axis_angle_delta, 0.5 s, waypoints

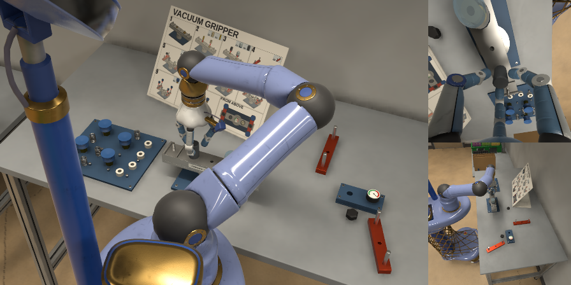R 458 39 136, 0 0 -100, -43 90 0, 36, tips 0 -26 147, 22 13 146, -22 13 147. Base. Camera -602 -137 1145, 73 9 -68, 13 -99 1

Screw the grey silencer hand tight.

position: 0.0 0.0 0.0; rotation: 0.00 -0.01 1.00 62.0; gripper: 3.6; thumb: 0.0 0.0 0.0; index: 0.0 0.0 0.0; middle: -0.1 0.0 0.0
